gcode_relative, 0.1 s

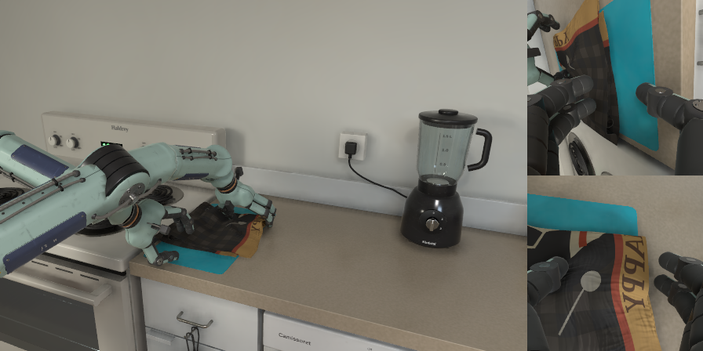R 946 -385 32, 62 -13 -78, -3 -99 13, 107, tips 0 -68 176, 15 62 178, -15 61 178. L 673 -300 63, 73 -16 -66, -66 6 -75, 50, tips 0 37 177, 15 -35 178, -15 -36 178. Camera -139 -862 569, 88 35 -32, 38 -93 1

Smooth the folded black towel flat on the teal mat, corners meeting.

T1 G91 G1 X-0.2 Y-2.0 Z-0.1 A0.2 B0.4 C0.4 S115.7
T1 M100 (thumb) 0.0 -3.1 -0.2
T1 M100 (index) 0.0 3.7 0.0
T1 M100 (middle) 0.0 3.8 0.0
T2 G91 G1 X-0.1 Y-0.1 Z0.0 A0.0 B0.0 C0.0 S49.9
